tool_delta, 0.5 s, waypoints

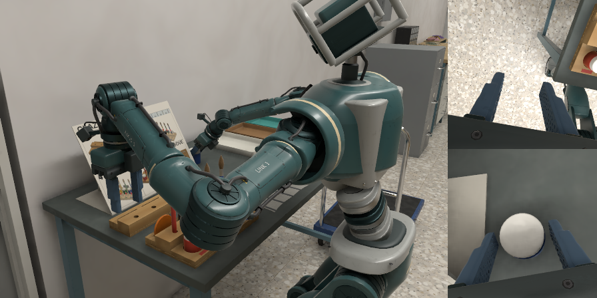R -123 570 1494, -57 77 30, 47 0 88, 62. L -198 369 700, 0 100 0, 59 0 81, 44. Base. Camera 614, 0 35 94, 100 1 0

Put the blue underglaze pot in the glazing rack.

R500500500500500500498 B500500500
